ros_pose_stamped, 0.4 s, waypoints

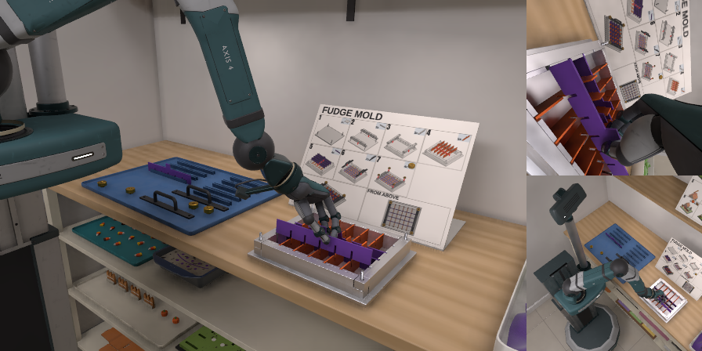R 436 436 924, 52 -4 -86, 9 100 0, 0, tips 15 39 123, 24 52 125, 6 54 123. Base. Camera 788 -232 1309, -58 75 -33, 79 61 0
pose: {position: {x: 0.4361, y: 0.4365, z: 0.9242}, orientation: {x: 0.041, y: 0.962, z: -0.012, w: 0.269}}
gripper: {position: 0.0000}
thumb: {thumb_x: 0.0153, thumb_y: 0.0394, thumb_z: 0.1234}
index: {index_x: 0.0239, index_y: 0.0520, index_z: 0.1245}
middle: {middle_x: 0.0063, middle_y: 0.0542, middle_z: 0.1234}
base: {forward: 0.0000, left: 0.0000, turn_left: 0.000}

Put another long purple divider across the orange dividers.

pose: {position: {x: 0.4363, y: 0.4371, z: 0.9222}, orientation: {x: 0.037, y: 0.963, z: -0.018, w: 0.266}}
thumb: {thumb_x: 0.0166, thumb_y: 0.0492, thumb_z: 0.1202}
index: {index_x: 0.0221, index_y: 0.0469, index_z: 0.1228}
middle: {middle_x: 0.0060, middle_y: 0.0501, middle_z: 0.1214}
base: {forward: 0.0001, left: 0.0000, turn_left: 0.000}
